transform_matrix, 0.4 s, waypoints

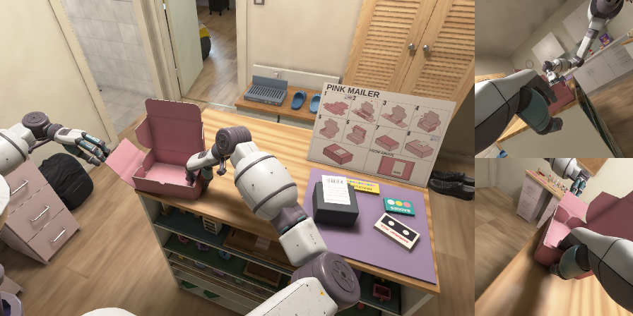R 679 34 911, 1 0 -100, -4 100 0, 4, tips 19 55 153, 30 78 152, 6 82 152. L 616 430 961, 10 -62 -78, -9 77 -63, 41, tips 22 -27 153, 30 -88 155, 6 -89 155. Base. Camera 126 -342 1649, 67 29 -68, 38 -93 -3
right matrix: -0.999 -0.041 0.009 0.679 -0.040 0.999 0.005 0.034 -0.010 0.005 -1.000 0.911; gripper: 0.004; thumb: 0.019 0.055 0.153; index: 0.030 0.078 0.152; middle: 0.006 0.082 0.152
left matrix: -0.992 -0.088 0.095 0.616 -0.129 0.774 -0.621 0.430 -0.019 -0.628 -0.778 0.961; gripper: 0.041; thumb: 0.022 -0.027 0.153; index: 0.030 -0.088 0.155; middle: 0.006 -0.089 0.155
base: 0.000 0.000 0.000

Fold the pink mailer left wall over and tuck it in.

right matrix: -0.997 -0.071 0.008 0.679 -0.071 0.997 -0.007 0.034 -0.008 -0.007 -1.000 0.902; gripper: 0.001; thumb: 0.024 0.082 0.141; index: 0.029 0.068 0.149; middle: 0.006 0.079 0.152
left matrix: -0.992 -0.073 0.107 0.622 -0.124 0.783 -0.610 0.362 -0.039 -0.618 -0.785 0.973; index: 0.030 -0.089 0.155; middle: 0.006 -0.089 0.154
base: 0.000 0.000 -0.001
